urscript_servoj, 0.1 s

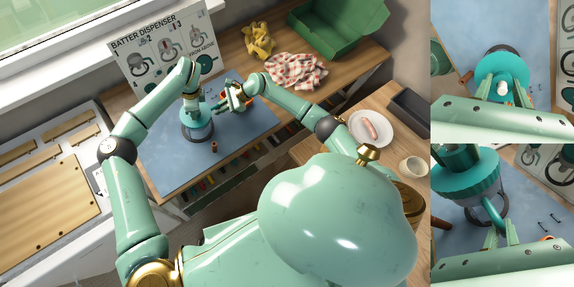R joints 60 21 -57 64 -107 70 -83, 586 -34 57, 11 74 -66, 99 -10 5, 15. L joints 91 14 -86 70 -132 111 98, 554 64 147, 1 0 -100, 98 -21 1, 42. Torso joints 351. Base. Camera 106 109 877, 38 -10 -92, -30 -95 -2
servoj([1.0465, 0.3603, -0.9976, 1.1196, -1.8644, 1.2232, -1.4407]) # right
rq_move(221) # right
servoj([1.5885, 0.2375, -1.4986, 1.2237, -2.3058, 1.9324, 1.7156]) # left
rq_move(158) # left
set_torso([0.351])
set_base([0.000, 0.000, 0.0000])

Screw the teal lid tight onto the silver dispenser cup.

servoj([1.0457, 0.3607, -0.9968, 1.1209, -1.8655, 1.2208, -1.4382]) # right
rq_move(253) # right
servoj([1.6240, 0.2419, -1.5633, 1.2261, -2.2154, 1.8741, 1.2499]) # left
rq_move(180) # left
set_base([0.000, 0.000, -0.0004])
